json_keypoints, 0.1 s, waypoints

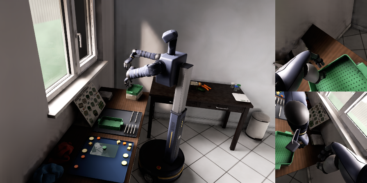R 681 -166 288, 0 0 -100, 22 98 0, 14, tips 15 32 125, 21 61 125, 4 61 126, -12 62 122, -28 63 109. L 573 -70 128, -32 -7 -94, -90 -29 33, 19, tips 15 -30 124, 24 -64 125, 7 -64 125, -10 -40 66, -21 -39 59. Base. Camera -734 1555 1119, 53 -72 -45, -79 -61 5
{"right": {"points": [681.3, -166.6, 408.4, 677.4, -182.7, 288.3, 684.8, -149.9, 288.4], "thumb": [15.2, 32.4, 124.5], "index": [21.0, 60.9, 124.8], "middle": [4.0, 61.2, 125.5], "ring": [-12.5, 61.5, 121.8], "little": [-27.6, 63.2, 109.5]}, "left": {"points": [612.0, -61.5, 240.7, 555.4, -76.2, 134.1, 590.7, -64.7, 121.0], "thumb": [15.4, -29.5, 124.0], "index": [23.6, -64.0, 125.0], "middle": [6.5, -63.7, 124.9], "ring": [-9.6, -40.0, 66.0], "little": [-21.1, -39.0, 59.3]}, "base": [0.0, 0.0, 0.000]}

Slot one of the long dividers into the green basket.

{"right": {"points": [681.3, -165.1, 408.5, 677.5, -181.3, 288.5, 684.9, -148.8, 288.5], "thumb": [15.1, 32.8, 124.0], "index": [21.0, 60.6, 125.8], "middle": [4.0, 61.4, 125.5], "ring": [-12.5, 61.5, 121.9], "little": [-27.5, 63.2, 109.5]}, "left": {"points": [597.7, -26.8, 262.1, 539.3, -41.9, 156.5, 574.6, -30.7, 142.7], "thumb": [15.5, -29.3, 124.0], "index": [23.5, -63.9, 125.1], "middle": [7.5, -62.7, 124.0], "ring": [-9.7, -40.0, 66.3], "little": [-20.5, -38.4, 58.8]}}
